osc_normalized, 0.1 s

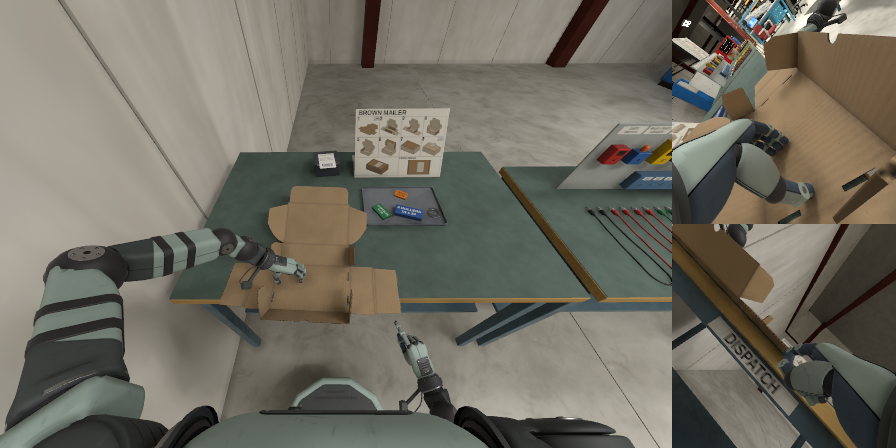R 303 -201 806, 78 22 -59, 57 16 81, 0, tips 28 66 79, 24 92 102, 4 34 54, -8 32 50. L 457 151 874, -5 -1 -100, -13 99 -1, 58, tips 13 -3 104, 17 -74 105, 4 -73 104, -10 -75 102. Base. Head 0 50. Camera 125 -1 1558, 64 0 -77, 0 -100 0

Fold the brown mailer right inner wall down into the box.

[0.082, 0.001, -0.005, 0.000, 0.000, 0.000, 1.00, 0.000, 0.000, 0.000, 0.000, 0.000, 0.000, 0.000, 0.000, 0.000, 0.000, 0.000, 0.000, 0.000, 0.000, 0.000, 0.000, 0.000, 0.000, -0.39, 0.000, 0.000, 0.000, 0.000, 0.000, 0.000, 0.000, 0.000, 0.000, 0.000, 0.000, 0.000, 0.000, 0.000, 0.000, 0.000, 0.000]
